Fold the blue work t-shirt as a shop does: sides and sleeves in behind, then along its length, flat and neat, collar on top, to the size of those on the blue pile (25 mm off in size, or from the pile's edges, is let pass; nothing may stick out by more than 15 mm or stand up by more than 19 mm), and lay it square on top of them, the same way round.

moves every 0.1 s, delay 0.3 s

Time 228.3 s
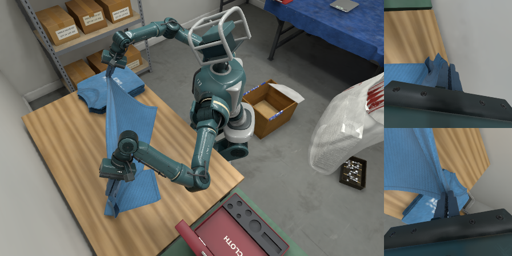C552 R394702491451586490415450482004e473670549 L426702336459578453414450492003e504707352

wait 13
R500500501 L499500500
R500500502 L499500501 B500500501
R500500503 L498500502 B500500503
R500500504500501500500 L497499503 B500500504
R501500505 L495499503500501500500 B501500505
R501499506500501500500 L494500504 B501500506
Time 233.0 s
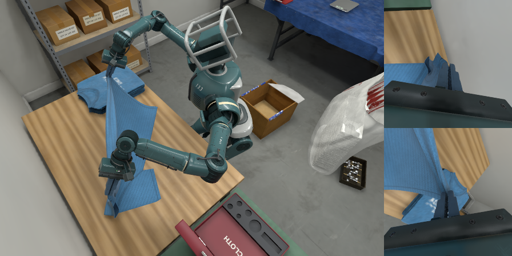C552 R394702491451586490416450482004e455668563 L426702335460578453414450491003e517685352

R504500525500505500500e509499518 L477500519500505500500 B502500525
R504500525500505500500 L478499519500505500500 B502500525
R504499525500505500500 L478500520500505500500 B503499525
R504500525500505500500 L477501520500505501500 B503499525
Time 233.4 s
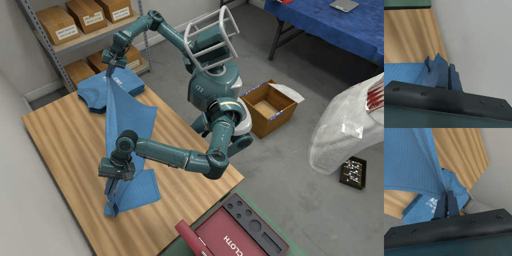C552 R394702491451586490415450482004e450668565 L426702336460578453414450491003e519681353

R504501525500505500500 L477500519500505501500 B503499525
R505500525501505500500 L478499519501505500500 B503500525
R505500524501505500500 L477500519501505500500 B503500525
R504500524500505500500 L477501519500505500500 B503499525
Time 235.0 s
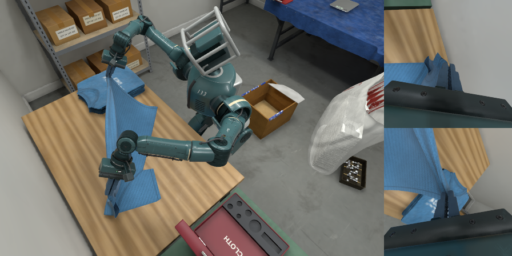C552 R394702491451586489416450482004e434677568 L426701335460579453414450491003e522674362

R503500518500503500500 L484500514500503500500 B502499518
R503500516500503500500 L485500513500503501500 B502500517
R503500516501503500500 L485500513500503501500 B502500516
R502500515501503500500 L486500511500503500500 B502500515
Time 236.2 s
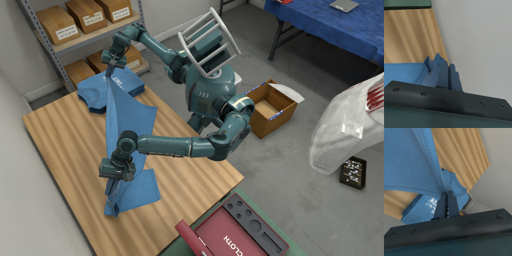C552 R393702491451587489415450482004e425686565 L426701335460578453414450491003e522673367

R501500506501501500500 L493500504501501500500 B501500507
R501500505 L495501504 B500500505
R501500505500501500500 L497500504500501501500 B500500504
R500500504 L498500502 B500500503
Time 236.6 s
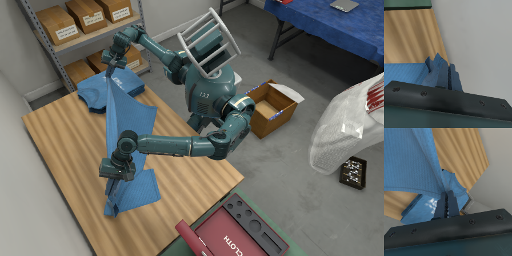C552 R393702490451586489416449482004e424688564 L427701335460578453414450491003e522673368

R500499502 L498500501 B500500503
hold
hold
hold
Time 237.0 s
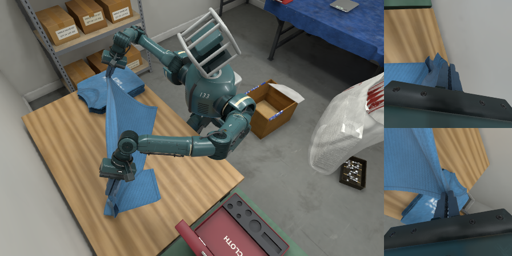C552 R394702491451586489416450482004e423689564 L427701335459578453414450491003e522674368

R500500500 L500500500
hold
L500499500
R500497500e500497500 L500496500e500497500
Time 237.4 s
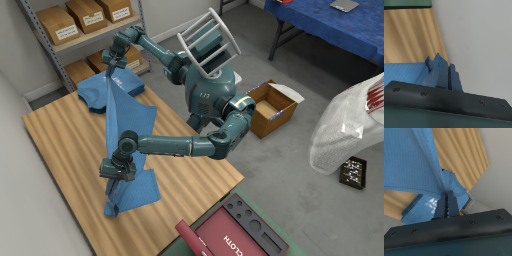C552 R394701490451586489416450481004e423689563 L427702335459578453414450491003e522674368

R500491500e500491500 L500491500e500491500
R500485500e500485500 L500486500e500485500
R500480500e500481500 L500481500e500481500
R500476500e500478499 L500476500e500478501
R500475500e500477499 L500474500e499478501
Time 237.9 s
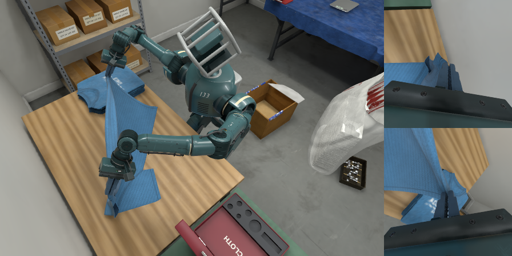C552 R394700490451586489416450481004e423687563 L427700335459578453414450491003e522672368

R500476501e500478499 L500475500e500478501
R500478501e500479500 L500478500e500479500
R500479500e500479500 L500479500e501479500
R500479500e500479500 L500479500e500479500
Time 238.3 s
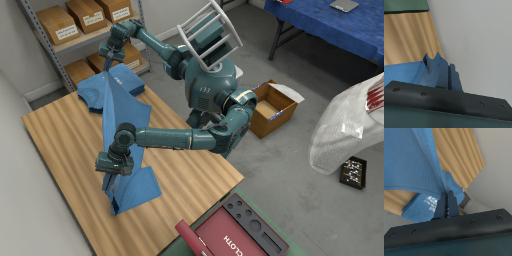C552 R394690490451586489416450481004e423678563 L427690335459578453414450491003e522663369

R500479500e500479500 L500479500e500479500
R500479500e500479500 L500479500e500479500
R500479500e500479500 L500479500e500479500
R500478500e500479500 L500479500e500478500
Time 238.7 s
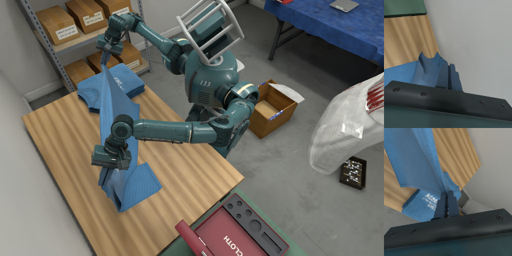C552 R394680490451586489416450481004e423668563 L427680335459578453414450491003e522654369

R500479500e500479501 L500479500e501478500
R500479500e501478501 L500479500e501478500
R501479501e501479501 L501479499e501479500
R501479501e500480500 L501479500e500480500
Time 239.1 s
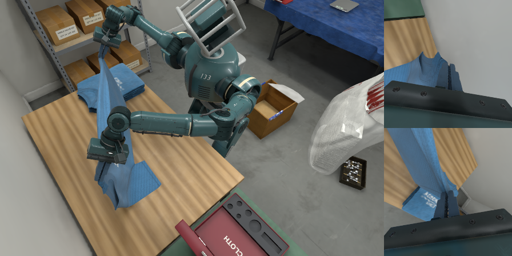C552 R394671490451586489416450481004e423659563 L427671335459578453414450491003e522644369

R500481500e500481500 L500480500e500481500
R499482500e500481500 L500481500e500481500
R500484500e500482501 L500484500e501482499
R500489500e500486502 L500489500e501485498
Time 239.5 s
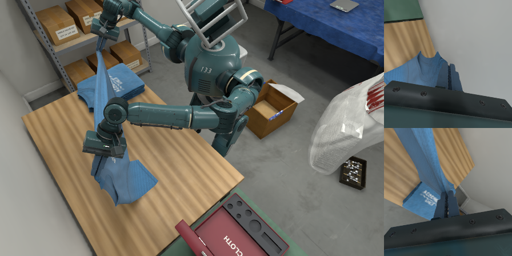C552 R394662491451586489416450481004e423650563 L427662335459578453414450491003e522635369

R500495500
L500499499
R500498500
R500496500 L500496500
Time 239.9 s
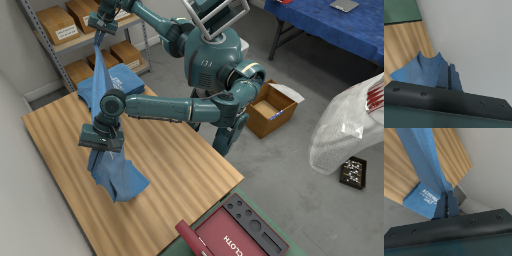C552 R394655490451586489416450481004e423643563 L427655335459578453414450491003e522628368

R501496500e500496500 L500496501e500496500
R500496500e500495500 L500496500e501495500
R500496500e500496500 L501496500e501495500
R500496500e500496500 L501496500e500496500
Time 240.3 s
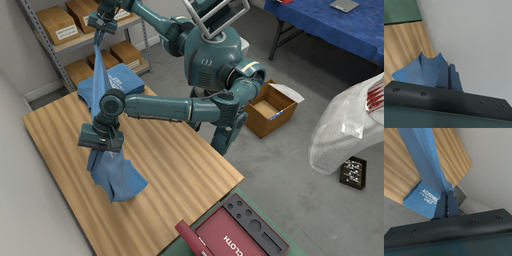C552 R394655490451586489416450481004e423642563 L427655335459578453414450491003e522627368

R500495500e500495500 L500494500e500495500
R500494500e500495500 L500495500e500495500
R500495501e500495500 L500495500e500495500
R500495501e500496500 L500495500e500496500
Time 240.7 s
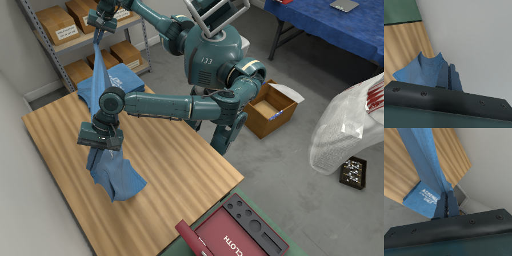C552 R394653490451586489416450481004e423640563 L427653335459578453414450491003e522625368

R500496500e500496500 L500496500e500496500
R500496500e500496500 L500497500e500497500
R500496500 L500497500e500497500
L500497500
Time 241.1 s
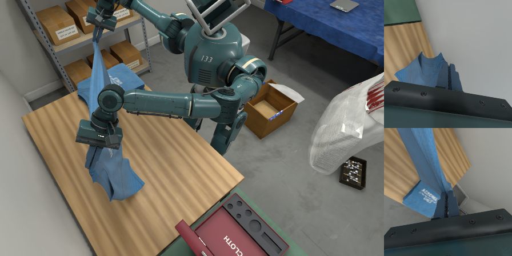C552 R394651491451586489416450481004e423638563 L427651335459578453414450491003e522623368

hold
R500499500
hold
hold
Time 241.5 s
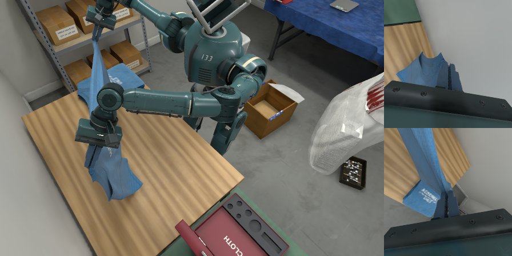C552 R394650491451586489416450481004e423637563 L427650335459578453414450491003e522622368

hold
hold
hold
hold
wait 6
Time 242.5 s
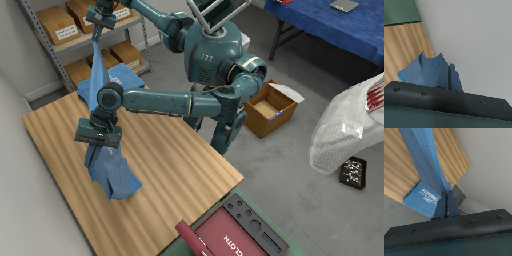C552 R394650490451586489416450481004e423637563 L427650335459578453414450491003e522622368

R492494492499498502500 L502494494500498502500
R483489484499497504500 L504489488500497505500
R479487480499496506500 L505486485501496506500
R479487480498495506500 L504487485501496506500
R479486481498495506500 L503486487500496506500
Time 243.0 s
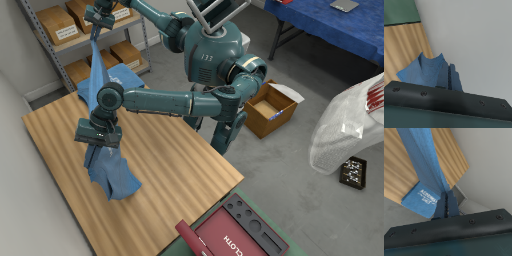C552 R391648488449585488417448480004e422636563 L427648334459577452415448490003e522622368

R479486481498495506500 L503486488499496507500
R480486479498495507500 L504486487499496507500
R480486479498495507500e497490489 L504487486499496506500
R480486479498496506500e497490488 L504487487499496506500
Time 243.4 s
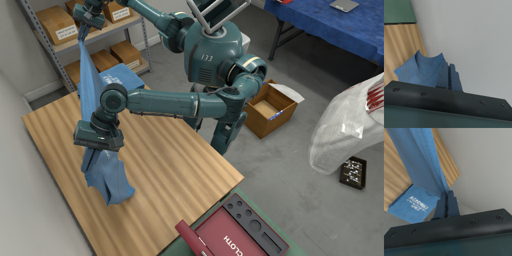C552 R382643480444581483423441476004e420632557 L429642328454574450421441485003e524621367

R480486480497496506500e497492488 L504487488499496506500
R480487479497495506500e497494488 L503487488499496506500
R480486479497495506500e497494488 L503486487499496506500
R480487479497495506500 L503486488499496506500
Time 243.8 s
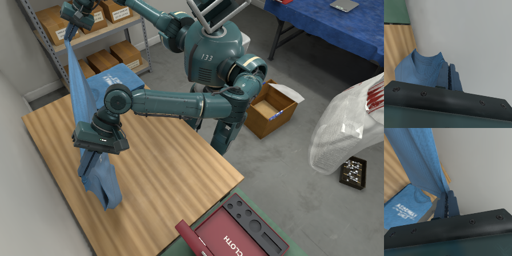C552 R373637471438575477430434473004e418628552 L430637322451569447428434481003e527620366

R480487478497495506500 L504487488499496506500
R480490477498495505500 L503491488499496506500
R481494477498496505500 L503495488499496505500
R481496476497496505500 L503497488499497504500
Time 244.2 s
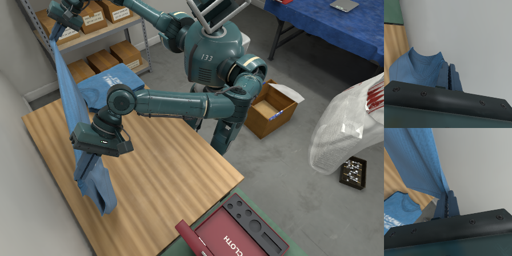C552 R364631462434569469438427471004e417625546 L431631317448564443435427478003e528620366

R480496476497495504500 L503497487499497504500
R480496476498495504500 L503497487499496505500
R481496475498495504500 L503497488499496505500
R481496475497495504500e498496482 L503497489499496504500
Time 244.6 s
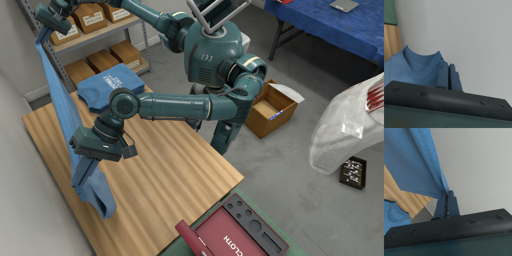C552 R355629451432563463444423470004e414624539 L433629312447559440441423476003e530620365

R481496476497496504500e498497481 L503496489499496504500
R481496476497496504500 L502496489498497505500
R481496475497495504500 L503497488498497505500
R481496474497495505500 L502497489499496504500
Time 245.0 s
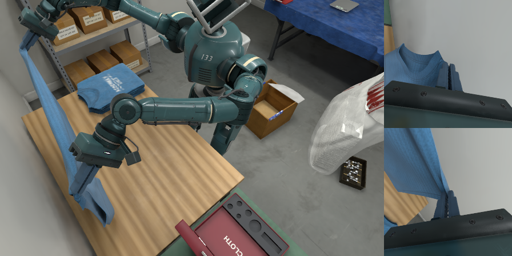C552 R346627441432559456451419468004e413623530 L434627306447555436448419473003e530621365

R482496474497495505500 L502496490499496504500
R482496474497496504500 L502496490498497504500
R483496476497496503500 L502497490498497504500
R490497485 L502498493
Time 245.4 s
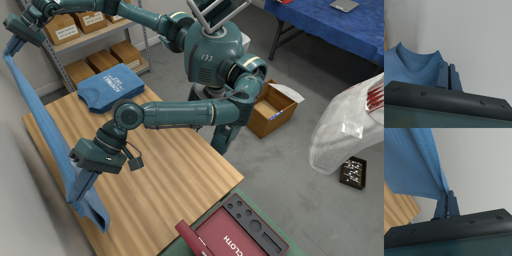C552 R338626430432553449458415468004e411624520 L435626302447550432455415472003e531622364

R496498496499499502500 L500499498499499501500
hold
hold
R500500500
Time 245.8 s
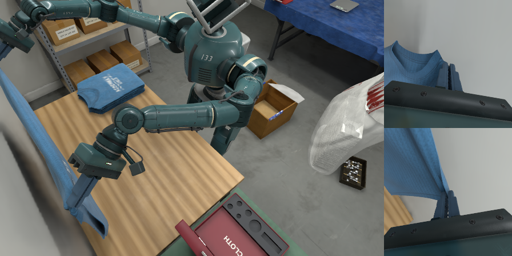C552 R332625421433549444462413469004e411625509 L435625298447547429459413473003e530622364

hold
hold
hold
hold
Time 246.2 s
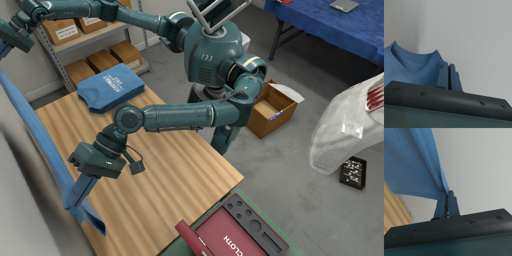C552 R332625422433549444463413469004e411625510 L435625298447546429459413473003e530622364

hold
hold
hold
hold
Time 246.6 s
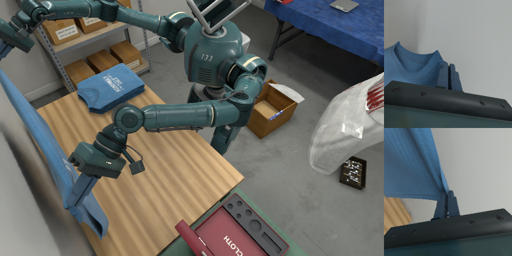C552 R332625422433549444463413469004e411625509 L435625298447546429459413473003e530622364

hold
hold
hold
hold
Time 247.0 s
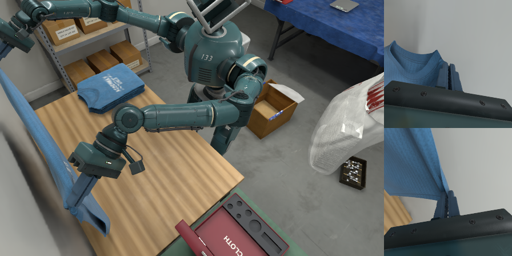C552 R332625422433549444463413469004e411625509 L435625298447546429459413473003e530622364

hold
hold
hold
hold
